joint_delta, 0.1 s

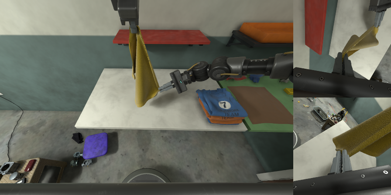R joints 103 38 -124 100 -5 33 -160, 536 -80 995, -8 87 -49, 51 46 73, 4. L joints 153 2 -119 93 -61 27 -90, 554 43 1278, 56 0 -83, -83 1 -56, 3. Torso joints 698. Base. Head 0 49. Camera 129 0 1392, 66 0 -75, 0 -100 0

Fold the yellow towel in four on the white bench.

R500500498499496499504498 L502504501500500500500497
